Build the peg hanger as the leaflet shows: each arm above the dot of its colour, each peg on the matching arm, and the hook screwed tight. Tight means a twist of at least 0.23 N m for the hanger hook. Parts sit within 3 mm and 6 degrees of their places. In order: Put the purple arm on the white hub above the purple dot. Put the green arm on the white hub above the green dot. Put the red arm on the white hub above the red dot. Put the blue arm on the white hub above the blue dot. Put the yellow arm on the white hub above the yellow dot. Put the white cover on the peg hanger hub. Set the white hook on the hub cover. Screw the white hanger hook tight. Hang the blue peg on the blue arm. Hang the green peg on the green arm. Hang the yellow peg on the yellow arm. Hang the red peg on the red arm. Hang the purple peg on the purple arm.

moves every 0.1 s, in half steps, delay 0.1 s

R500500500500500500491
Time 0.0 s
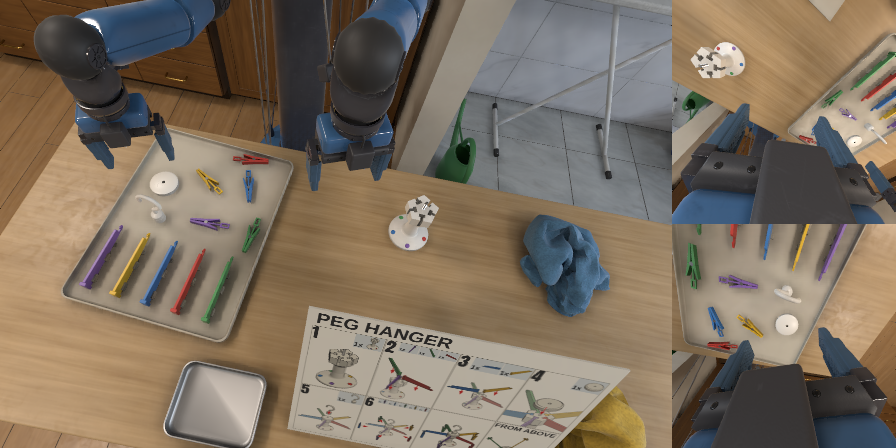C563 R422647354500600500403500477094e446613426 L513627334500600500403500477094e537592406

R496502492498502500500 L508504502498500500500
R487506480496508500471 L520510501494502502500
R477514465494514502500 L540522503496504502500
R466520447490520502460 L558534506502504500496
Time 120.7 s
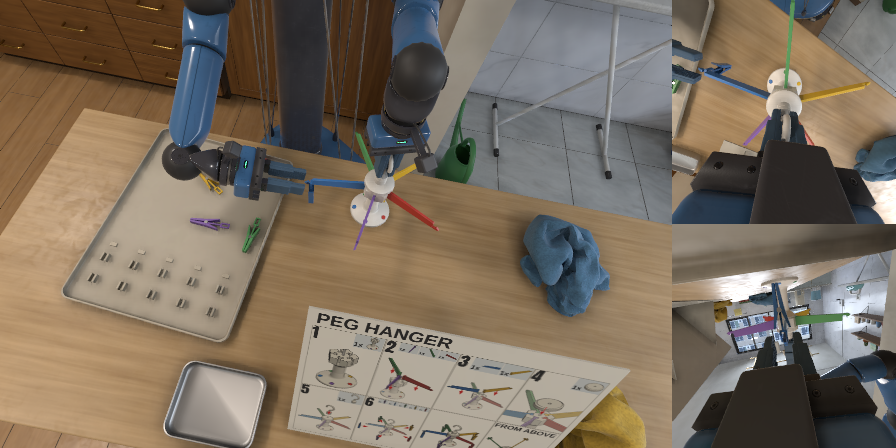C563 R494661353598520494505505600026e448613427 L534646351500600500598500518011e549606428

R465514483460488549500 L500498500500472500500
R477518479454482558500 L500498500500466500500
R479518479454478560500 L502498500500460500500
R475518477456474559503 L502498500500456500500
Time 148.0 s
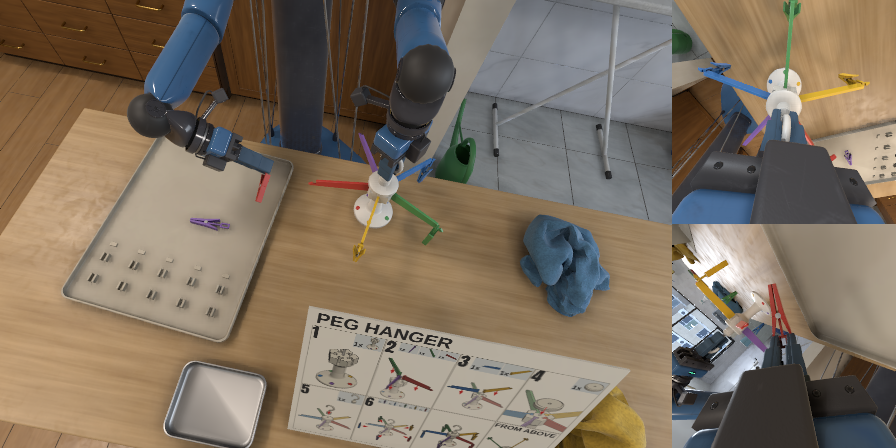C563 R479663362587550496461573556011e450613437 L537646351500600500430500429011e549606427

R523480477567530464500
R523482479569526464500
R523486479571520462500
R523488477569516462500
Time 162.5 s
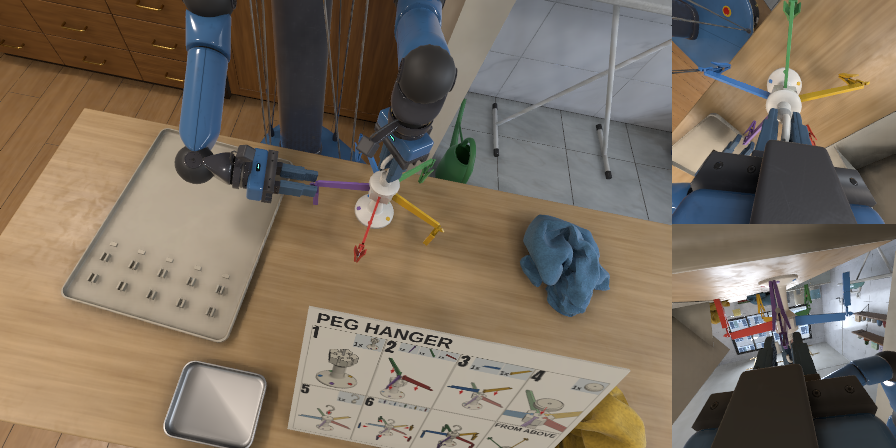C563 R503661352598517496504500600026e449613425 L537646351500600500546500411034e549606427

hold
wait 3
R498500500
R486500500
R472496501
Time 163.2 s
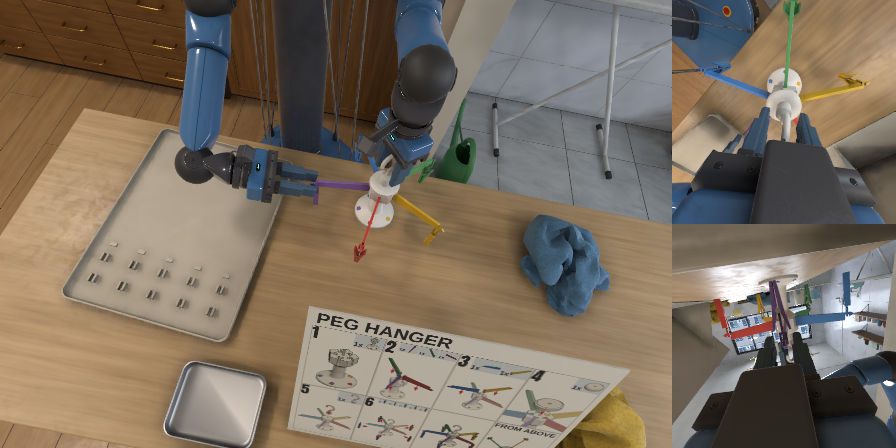C563 R502661352598517496504500600026e449613424 L537646351500600500546500411040e549606427

R458490501
R448482504
R446464504
R450448502 L500496500498500500500
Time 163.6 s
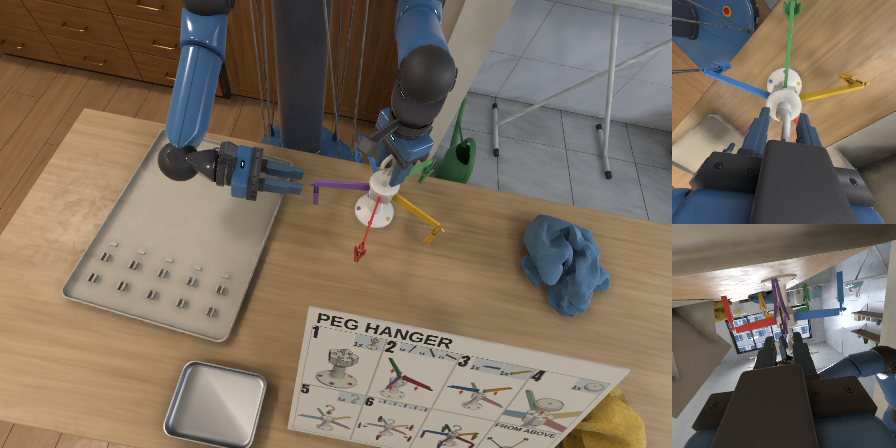C563 R494659352598517496504500600026e448613425 L537646351500600500546500411040e549606427

R454440502 L500482500494500500500
R458442503 L500464498488500502500
R468454503500500500500 L500446496480500503500
R478468503 L504434496476500503500
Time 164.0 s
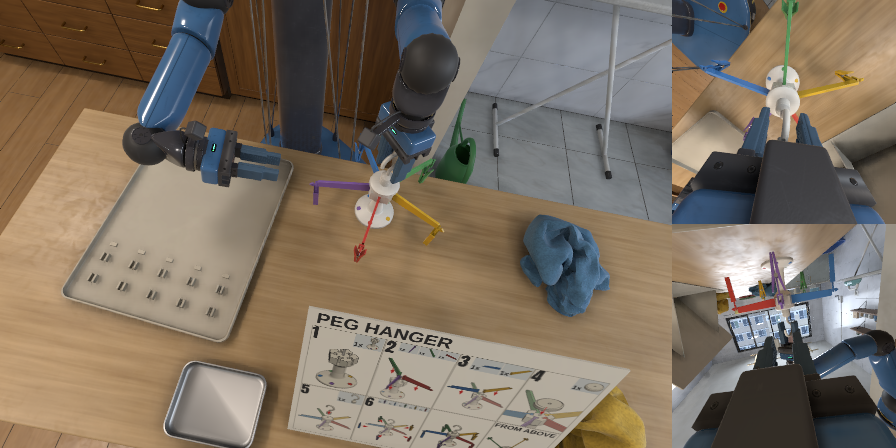C563 R482646353598517495505500600026e448613429 L537640350499600493546495411040e550607430

R490482500 L522436501478500503500
L548446506480500503500
L574466512486500502500
L591482519492500500500
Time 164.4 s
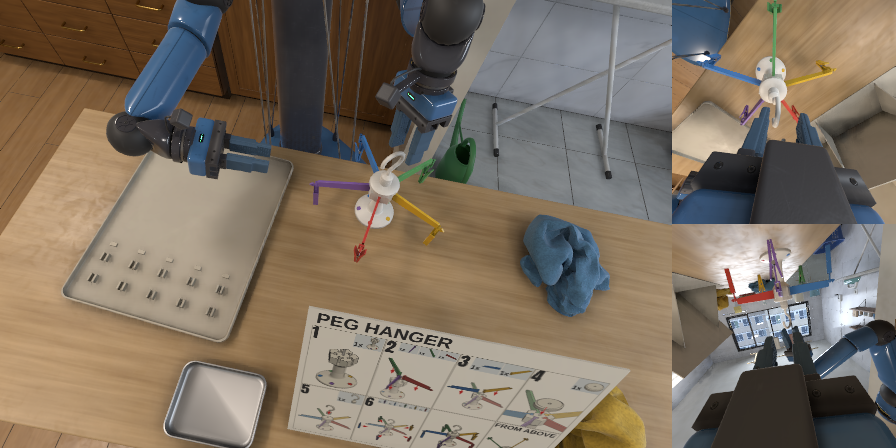C563 R480642353598517496504500600026e447613429 L544627351497597477546481413040e553609435

L595488521494500498500
L589490519494500498500
L569492516494500498500
L546494512
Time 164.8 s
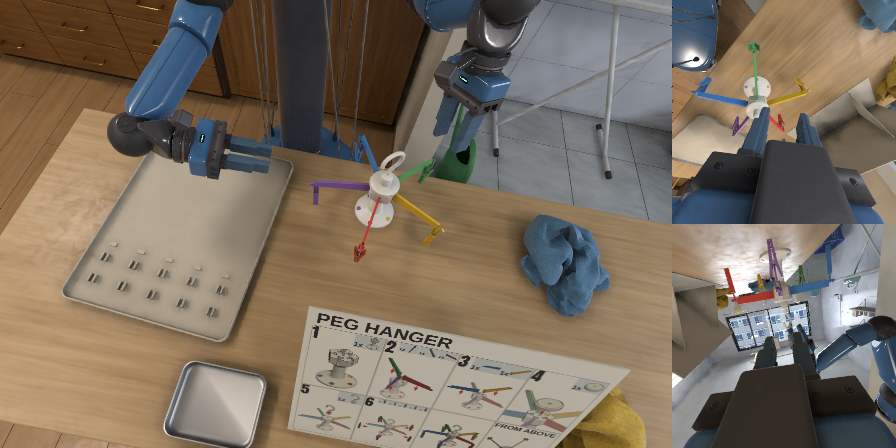C563 R481642353598517496504500600026e447613429 L562625355497596472546477414040e557610439

L524496505
hold
hold
hold
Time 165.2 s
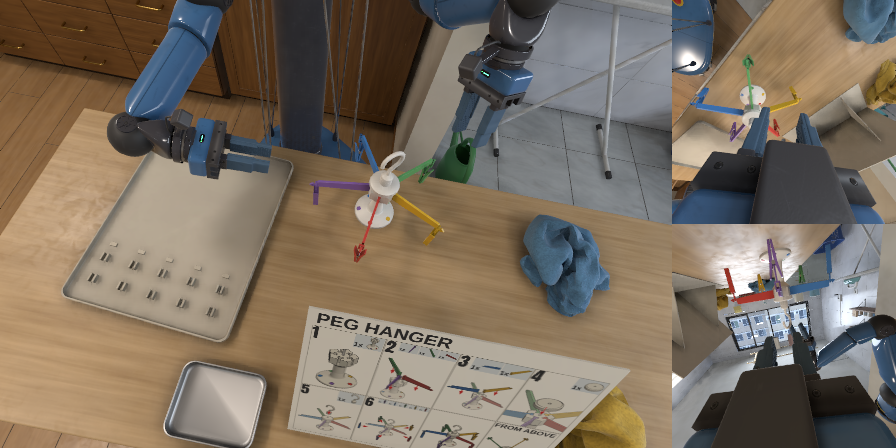C563 R480643353598517496504500600026e447613429 L568624356497596471546475415040e559611440

hold
hold
hold
hold
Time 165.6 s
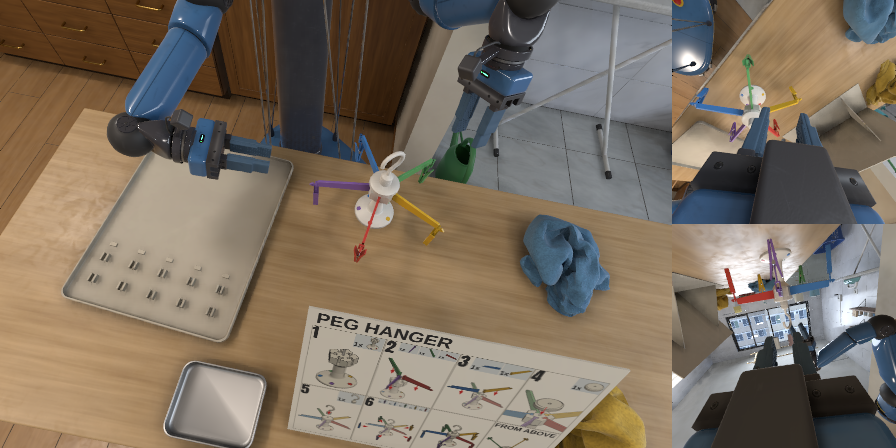C563 R481642353598517496504500600026e447613429 L568624356497596471546475415040e559611440

hold
hold
hold
hold
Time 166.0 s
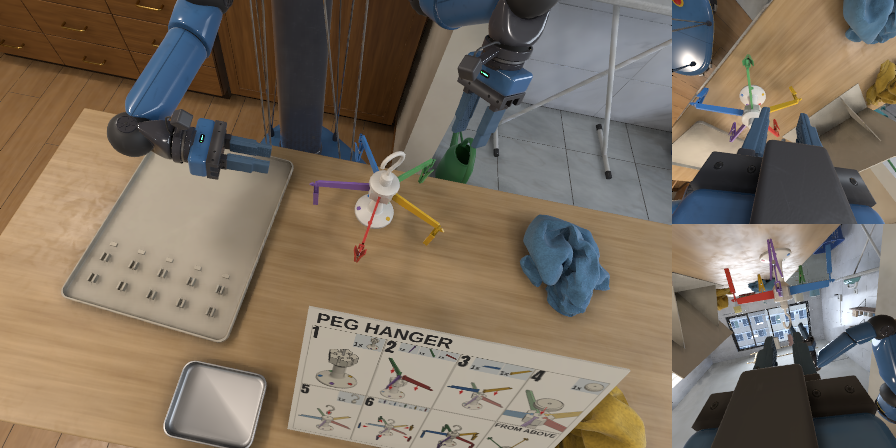C563 R480643353598517496504500600026e447613429 L568624356497596471546475415040e559611440

done
